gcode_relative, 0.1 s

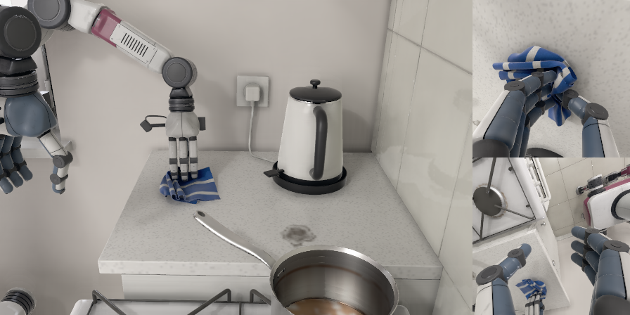R 508 -174 1083, 0 0 -100, -96 27 0, 60, tips 0 -40 145, 23 38 147, 0 38 147, -23 38 147. L 699 145 940, 3 -26 -97, -11 96 -26, 3, tips 0 15 145, 23 -2 145, 0 -6 148, -23 2 146. Camera 843 -807 1416, -2 91 -41, 100 2 0

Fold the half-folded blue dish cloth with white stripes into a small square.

T1 G91 G1 X0.0 Y0.1 Z0.0 A0.0 B0.0 C0.0 S59.8
T2 G91 G1 X1.2 Y-5.9 Z10.3 A0.9 B0.4 C0.7 S0.0
